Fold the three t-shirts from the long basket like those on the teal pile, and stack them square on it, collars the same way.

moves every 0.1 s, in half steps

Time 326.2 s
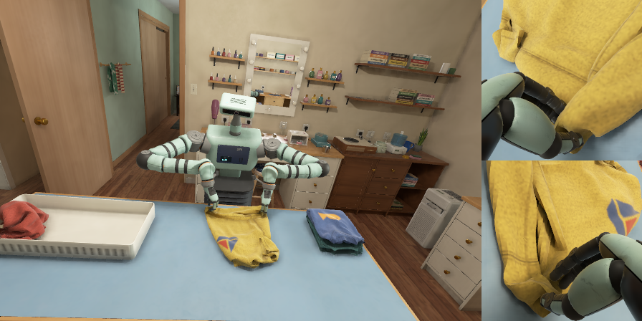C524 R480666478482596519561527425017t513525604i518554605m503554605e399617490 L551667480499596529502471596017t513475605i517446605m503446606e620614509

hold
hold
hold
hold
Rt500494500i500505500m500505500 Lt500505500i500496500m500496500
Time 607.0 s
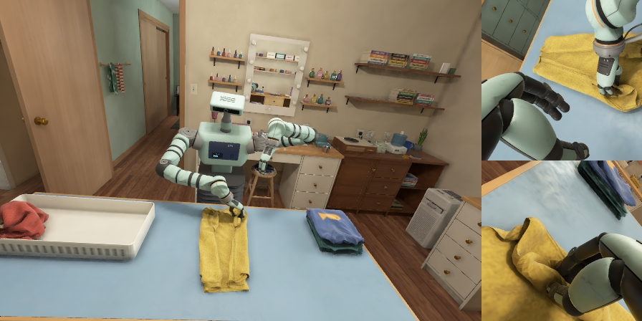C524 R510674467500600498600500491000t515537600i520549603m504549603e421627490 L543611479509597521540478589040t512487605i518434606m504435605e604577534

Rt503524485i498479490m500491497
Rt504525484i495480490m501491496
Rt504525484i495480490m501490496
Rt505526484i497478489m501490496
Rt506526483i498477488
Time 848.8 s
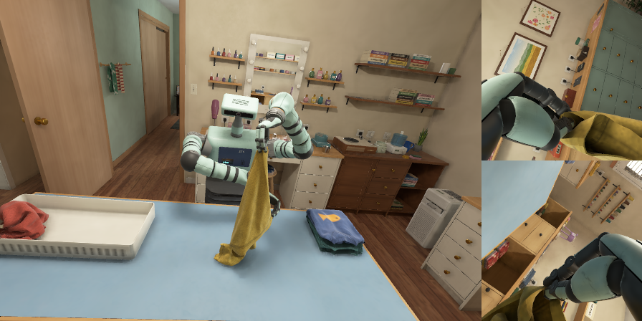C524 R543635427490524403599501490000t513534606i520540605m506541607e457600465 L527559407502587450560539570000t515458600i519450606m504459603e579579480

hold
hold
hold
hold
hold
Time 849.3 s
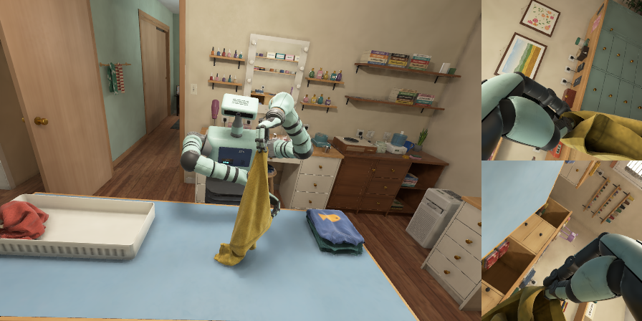C524 R543635426490524403599501490000t513534606i520540605m506541607e457600465 L527559407502587450560539570000t515458600i519450606m504459603e579579480

hold
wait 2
R494476509505498498500 L505482504499498502500
R488456514510494496500e476462501 L510468506
R484450517512492496500 L510464508501496503500
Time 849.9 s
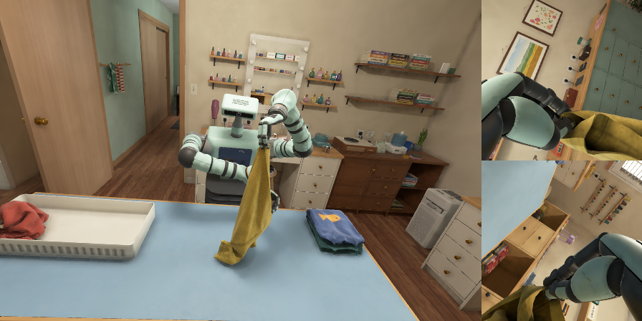C524 R542629428493529405600499493000t513534606i520540605m506541607e454596465 L529555408502587450558539571000t515458600i519450606m504459603e579577480

R484448517512492496500 L510464508501496503500
R484450517512492496500 L510466506501496503500
R487450516512492496500 L511466504499496502500
R487452516512492498500 L511466504499496502500
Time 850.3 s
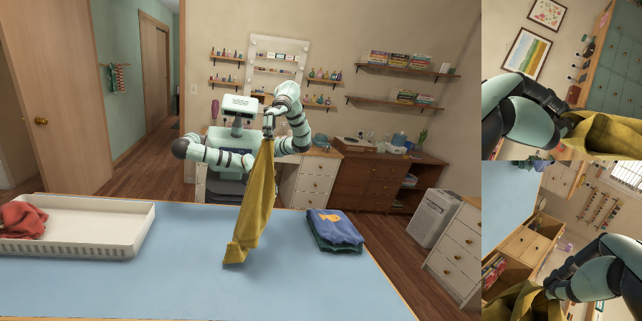C524 R539619432500538407600497499000t513534606i520540605m506541607e447587467 L531548408502587451555540573000t515458600i519450606m504459603e577572482

R485452516510492497500 L510464506501494503500
R485452516512492496500 L510464508501494503500
R483452515512494496500 L510468508499496502500
R472462515512496498500e466468514 L514480512501496503500
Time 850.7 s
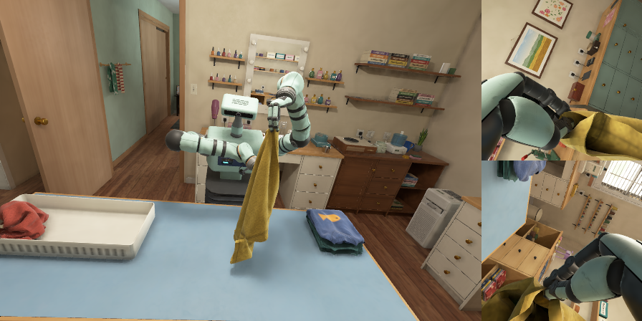C524 R536610435506546411600495504000t513534606i520540605m506541607e441580469 L534541409501588452552540575000t515458600i519450606m504459603e575567485

R462474515511498500500 L520492515501494503500
R459478516511500500500 L520496515501492503500
R458480513511502500500 L520498515503492503500
R456480512510502502500 L519498516503494503500
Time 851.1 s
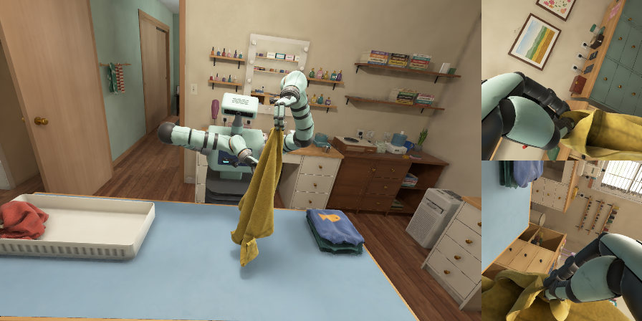C524 R526606438506553415600494503000t513534606i520540605m506541607e431574473 L539541412502588453547540579000t515458600i519450606m504459603e579567485

R458480513510500502500 L520498515503494503500
R459478516511500500500 L522496515503492503500
R459478516513500501500 L521496517503492503500
R457480515512500503500 L521496517503494503500
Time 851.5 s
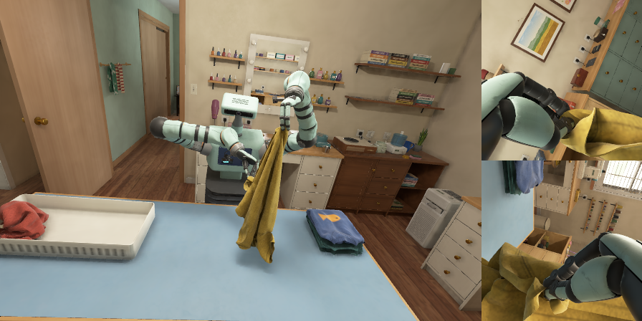C524 R517602441506560420600495504000t513534606i520540605m506541607e422571478 L544541415502589455541540582000t515458600i519450606m504459603e583567486

R458480513510500502500 L522496515505494504500
R460480514511500500500 L520496515505494504500
R458478513511500500500 L519496516503494503500
R461474510508502501500 L514498519503494503500
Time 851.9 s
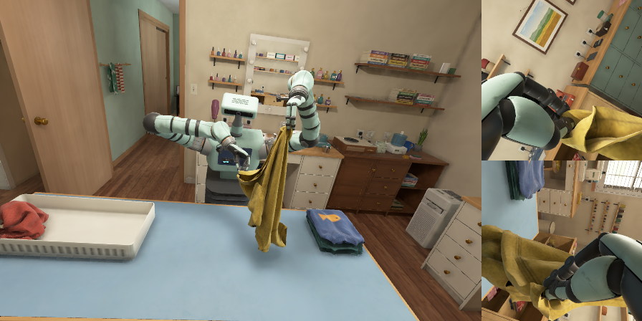C524 R508598444506566425600495503000t513534606i520540605m506541607e413569483 L548541418501591458536539585000t515458600i519450606m504459603e586567488

R469468507508502501500 L508500523503494503500
R470466505507502499500 L507500526504494501500
R470466505507502499500 L505500526504494501500
R470464505506502500500 L503500525504494501500
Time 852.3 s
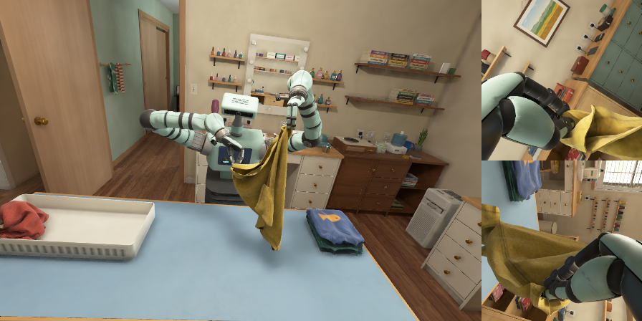C524 R501591445505570428600494502000t513534606i520540605m506541607e407567488 L550542423502592460532537587000t515458600i519450606m504459603e590567489

R469464507506502500500 L505500526506494502500
R469466507507502499500 L505498526505496504500
R470466505507502499500 L505498526503496503500
R470464505507504499500 L505500526504494501500
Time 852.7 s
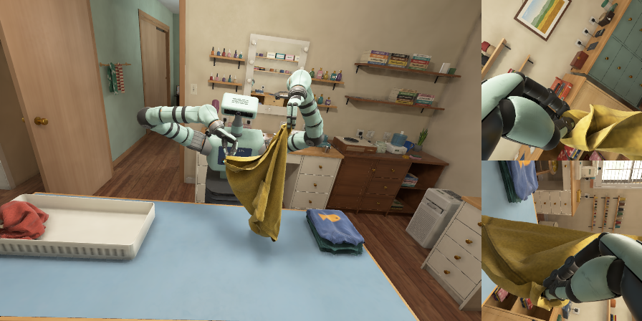C524 R494584446505573432600493500000t513534606i520540605m506541607e403566493 L551543429501593463528535589000t515458600i519450606m504459603e593566491

R470464505507504499500 L505500526506494502500
R470464505506502500500 L505500526505494504500
R472466506506502500500 L505500526504494501500
R470464505505502498500 L505500526504496501500
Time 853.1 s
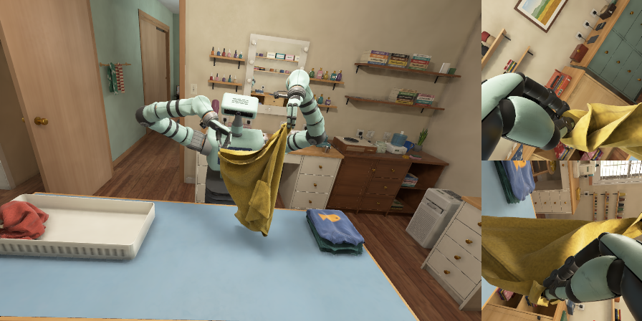C524 R487577447504576436600493498000t513534606i520540605m506541607e400565496 L552544434501594466523533592000t515458600i519450606m504459603e596565494

R472464506505502498500 L505500526503496503500
R477460508505506498500 L501500529504498501500
R485452509504508495500 L500500532
R489450511502508494500e506484513 L499502534502500501500
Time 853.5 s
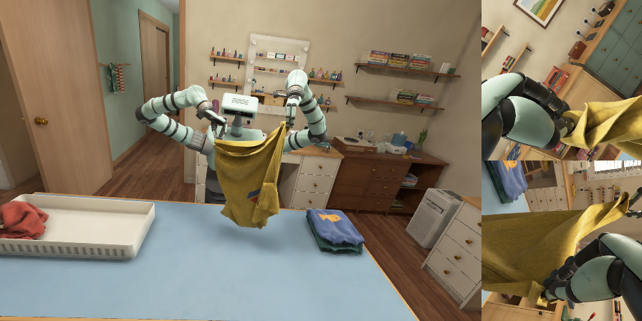C524 R482568448504579438599490493000t513534606i520540605m506541607e399563499 L552545440501595467521532592000t515458600i519450606m504459603e599564497

R489450511502508494500 L499502534502500501500
R489450511503510493500 L497502533
R489450511503510493500 L497500533504500501500
R489452511502508494500 L497502533
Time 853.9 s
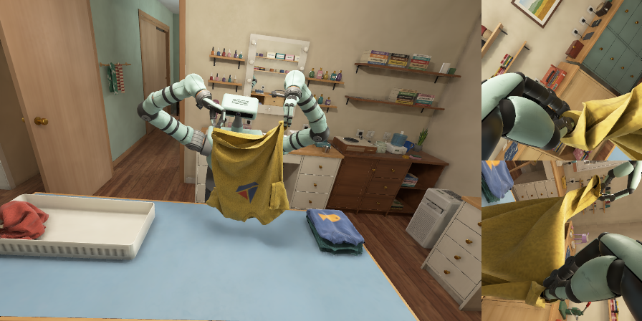C524 R480557450504580440598485486000t513534606i520540605m506541607e400560502 L552546447500595469521530593000t515458600i519450606m504459603e602563500

R489452511502508494500 L499500534503500499500
R489450511502510494500 L499500534
R489452511502510494500 L498500532502500501500
R494470509 L498500521502500501500
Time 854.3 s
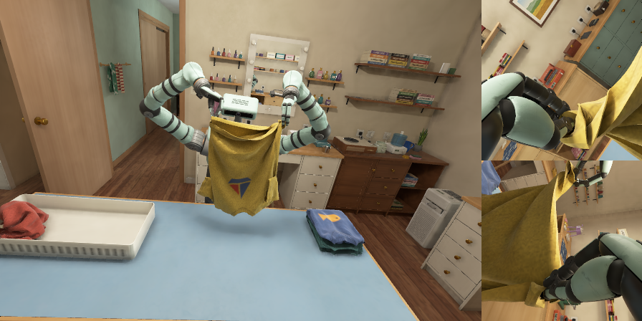C524 R478548453503581442596481479000t513534606i520540605m506541607e402557504 L551547454501595470521529593000t515458600i519450606m504459603e604561503

hold
hold
hold
L501496503
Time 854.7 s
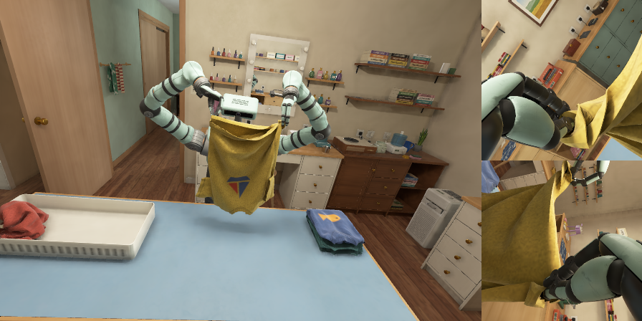C524 R478548452503581442596481479000t513534606i520540605m506541607e402556504 L551547454501596470521529593000t515458600i519450606m504459603e604561504

hold
hold
R501496503 L500496504
hold
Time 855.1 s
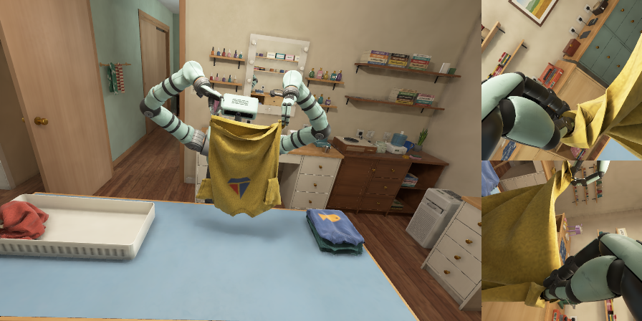C524 R478547452503581441596481479000t513534606i520540605m506541607e402556504 L551547454501596470521529593000t515458600i519450606m504459603e604561504

L501496503
hold
hold
hold
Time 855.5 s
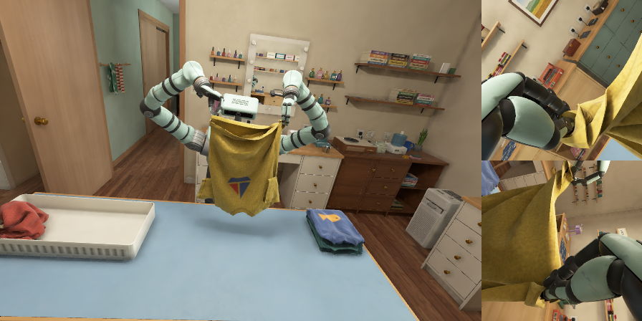C524 R478547452503581441596481479000t513534606i520540605m506541607e402556504 L551547454501596470521529593000t515458600i519450606m504459603e604561504

hold
hold
hold
hold
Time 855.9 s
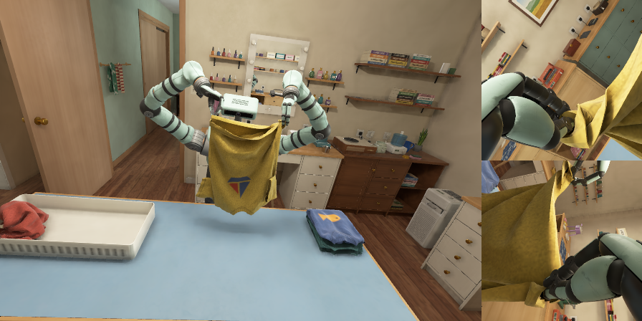C524 R478547452503581441596481479000t513534606i520540605m506541607e402556504 L551547454501596470521529593000t515458600i519450606m504459603e604561504

hold
hold
hold
hold
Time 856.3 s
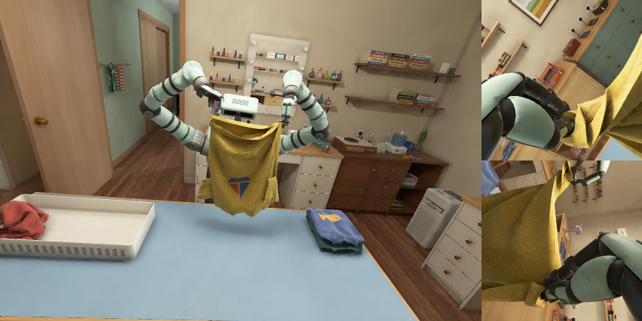C524 R478547452503581441596481479000t513534606i520540605m506541607e402556504 L551547454501596470521529593000t515458600i519450606m504459603e604561504

hold
hold
hold
hold
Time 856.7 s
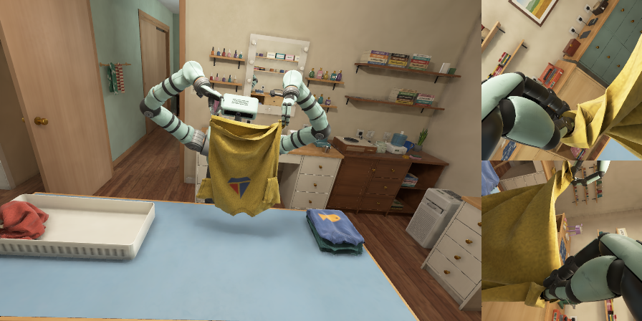C524 R478547452503581441596481479000t513534606i520540605m506541607e402556504 L551547454501596470521529593000t515458600i519450606m504459603e604561504

hold
hold
hold
hold
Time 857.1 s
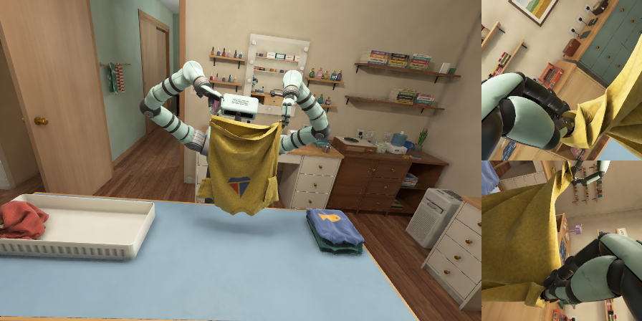C524 R478547452503581441596481479000t513534606i520540605m506541607e402556504 L551547454501596470521529593000t515458600i519450606m504459603e604561504

hold
hold
hold
hold
hold
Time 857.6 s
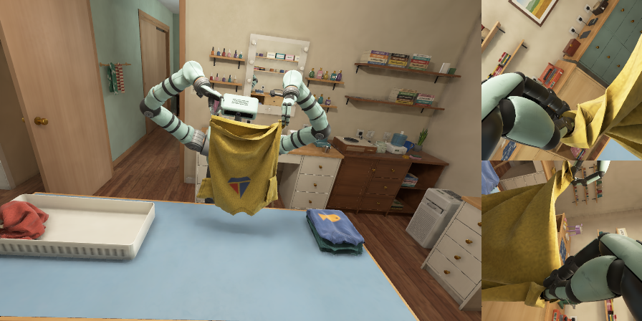C524 R478547452503581441596481479000t513534606i520540605m506541607e402556504 L551547454501596470521529593000t515458600i519450606m504459603e604561504

hold
hold
hold
hold
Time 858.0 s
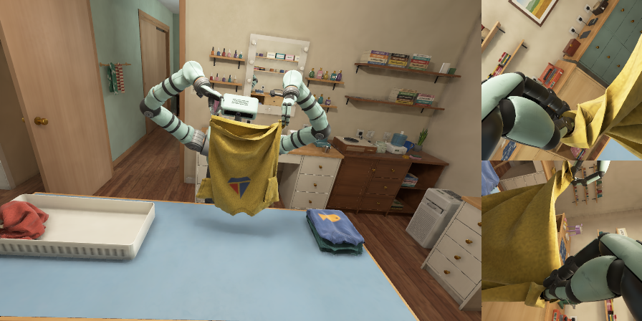C524 R478547452503581441596481479000t513534606i520540605m506541607e402556504 L551547454501596470521529593000t515458600i519450606m504459603e604561504

hold
hold
hold
hold
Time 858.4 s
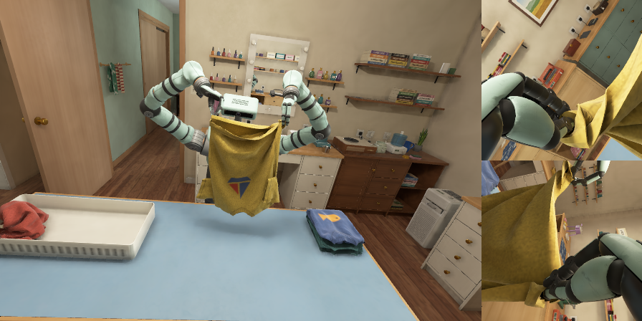C524 R478547452503581441596481479000t513534606i520540605m506541607e402556504 L551547454501596470521529593000t515458600i519450606m504459603e604561504

R498498525501504496500 L498496525
R496498548500508494500 L498498549497500501500
R494494558500510494500 L498496559496500500500
R496496559500510494500 L498494558
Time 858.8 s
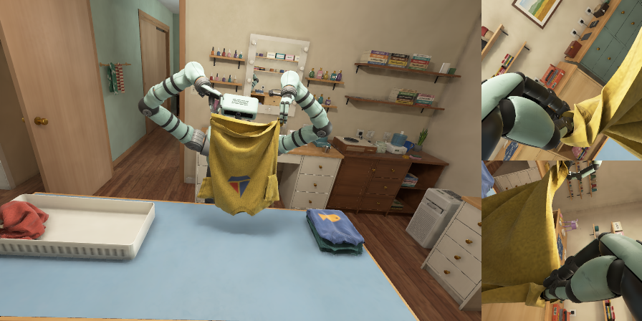C524 R477547462503581441594477473000t513534606i520540605m506541607e399556508 L551547464501595468521531593000t515458600i519450606m504459603e607559509

R495498554500510494500 L498496553498500499500e510494519
R497498550503510493500 L497498550498500499500
R498500549505508493500e490504509 L497500550
R497500550504508495500e493506501 L496500552
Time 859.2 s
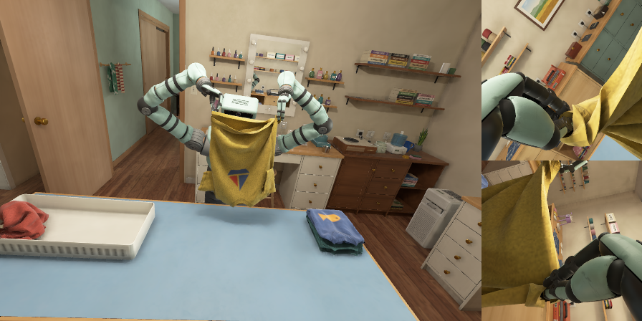C524 R476548473503582442590473467000t513534606i520540605m506541607e396557512 L550547475501594467521532592000t515458600i519450606m504459603e610557514

R496500552504510495500 L496500552
R497500550506508496500e497502503 L496500552
R498500549507508494500 L497500550
R497502544507508494500e498502499 L497500544
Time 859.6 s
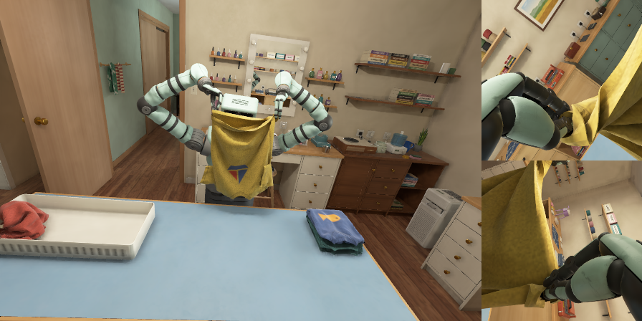C524 R476549484503584445586470459000t513534606i520540605m506541607e395557514 L550548486501594467521532592000t515458600i519450606m504459603e611554521

R497500529 L498498527
L501498509
hold
hold
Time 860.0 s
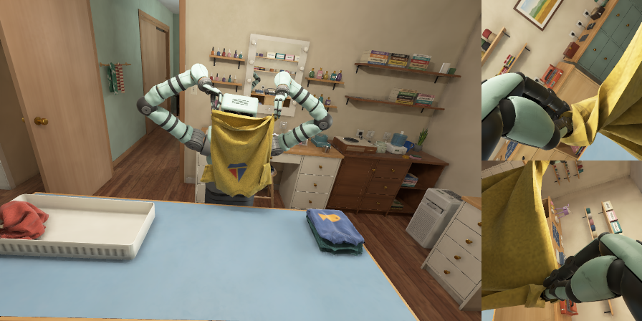C524 R476549486503584446586470458000t513534606i520540605m506541607e395557513 L550548487501594467521532592000t515458600i519450606m504459603e612554522

hold
hold
hold
hold
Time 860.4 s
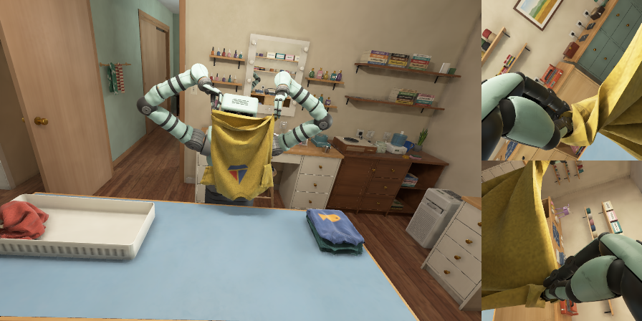C524 R476549487503584446586470458000t513534606i520540605m506541607e395557514 L550548488501594467521532592000t515458600i519450606m504459603e612554522

hold
hold
hold
L499498504
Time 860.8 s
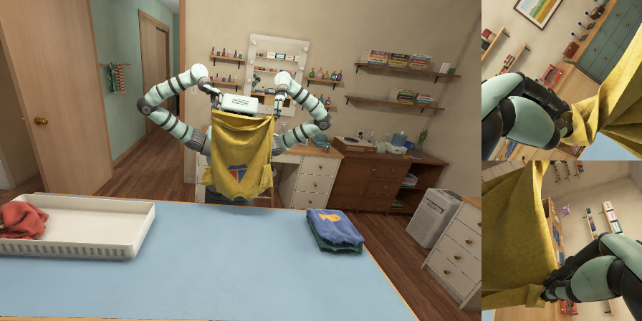C524 R476549486503584446586470458000t513534606i520540605m506541607e395557514 L549548488501595467521532592000t515458600i519450606m504459603e612554522

hold
hold
hold
hold
